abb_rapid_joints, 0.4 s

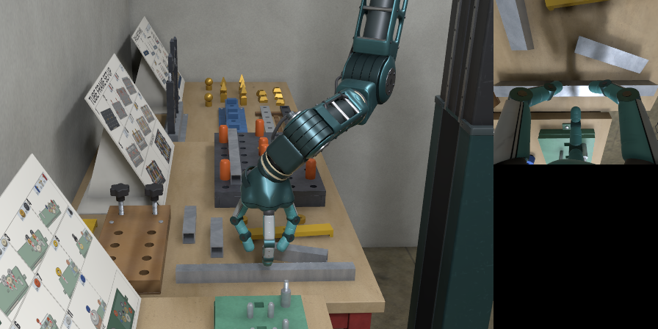R joints -57 12 77 -40 -87 -93, 343 273 18, -1 0 -100, -87 49 1, 49, tips 0 -33 153, 28 16 152, -29 17 152. Torso joints 837. Base. Camera 425 1305 599, -4 -93 -37, -100 4 1
MoveAbsJ [-56.6,12.4,77.2,-39.6,-87.4,-92.8], vmax, fine, tool0;
g_MoveTo 49.4;
Set_thumb [0.0,-33.0,152.6];
Set_index [28.4,16.4,152.4];
Set_middle [-28.7,16.6,152.4];
Set_torso [837.0];
Set_base [0.0,0.0,0.0];

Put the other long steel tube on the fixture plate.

MoveAbsJ [-56.5,12.8,71.2,-40.2,-82.7,-88.9], vmax, fine, tool0;
g_MoveTo 48.2;
Set_thumb [0.0,-32.0,152.6];
Set_index [28.7,16.8,152.5];
Set_middle [-28.2,16.7,152.4];
Set_base [0.1,0.0,0.0];
